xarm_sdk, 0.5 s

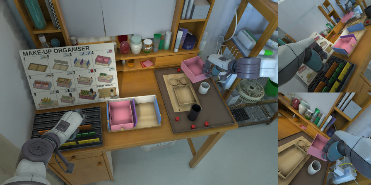R 713 -176 877, 22 -1 -97, 97 -4 22, 0, tips 21 49 153, 29 67 155, 6 69 154. L 649 503 887, 39 -13 -91, -66 65 -38, 18, tips 21 -39 153, 29 -77 154, 5 -77 154. Base. Camera 223 442 1605, 55 -26 -79, -39 -92 4
right.set_servo_cartesian([713.4, -176.4, 877.0, 167.0, -0.1, 87.4])
right.set_gripper_position(0)
right.move_thumb(20.9, 49.4, 153.3)
right.move_index(28.8, 66.7, 155.2)
right.move_middle(6.0, 68.8, 154.2)
left.set_servo_cartesian([649.5, 503.2, 887.4, -157.4, 9.8, -130.8])
left.set_gripper_position(129)
left.move_thumb(21.2, -38.6, 153.4)
left.move_index(29.4, -77.3, 154.2)
left.move_middle(5.3, -76.9, 154.5)
base.move(0.0, 0.0, 0.0)

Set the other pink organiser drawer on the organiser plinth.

right.set_servo_cartesian([706.3, -115.1, 897.2, 167.2, -0.6, 109.2])
right.move_thumb(23.6, 68.4, 146.4)
right.move_index(28.7, 52.3, 149.4)
right.move_middle(6.3, 62.8, 151.4)
left.set_servo_cartesian([649.4, 502.9, 887.4, -157.5, 9.8, -130.8])
left.set_gripper_position(130)
left.move_thumb(21.3, -38.8, 153.3)
left.move_index(29.3, -77.4, 154.2)
left.move_middle(5.4, -77.0, 154.4)
